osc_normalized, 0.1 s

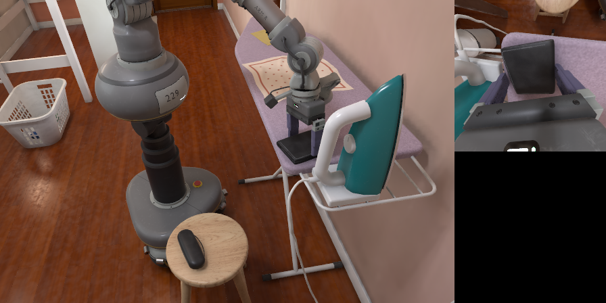R 665 -37 904, 14 -8 -99, -86 49 -16, 94. Camera 916 -675 1449, -47 59 -65, 81 59 -5

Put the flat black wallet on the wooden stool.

[0.004, -0.006, -0.011, 0.032, 0.045, 0.001, -1.00]
